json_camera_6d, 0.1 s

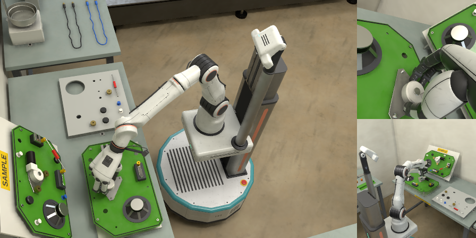R -303 280 1689, -15 56 82, -54 65 -54, 44, tips 22 33 177, 35 98 178, 8 99 178, -14 60 80, -31 60 72. Base. Camera 1601, 9 -59 -80
{"arm": {"position": [-0.303, 0.280, 1.689], "rotation": [0.830, 0.522, -0.199, -0.537, 0.647, -0.542], "gripper": 0.044, "thumb": [0.022, 0.033, 0.177], "index": [0.035, 0.098, 0.178], "middle": [0.008, 0.099, 0.178], "ring": [-0.014, 0.060, 0.080], "little": [-0.031, 0.060, 0.072]}, "base": [0.000, 0.000, 0.000]}

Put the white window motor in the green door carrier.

{"arm": {"position": [-0.304, 0.282, 1.693], "rotation": [0.830, 0.523, -0.197, -0.537, 0.650, -0.538], "gripper": 0.046, "thumb": [0.022, 0.033, 0.176], "index": [0.035, 0.100, 0.178], "middle": [0.008, 0.100, 0.178], "ring": [-0.014, 0.060, 0.079], "little": [-0.031, 0.060, 0.072]}, "base": [0.000, 0.000, 0.000]}
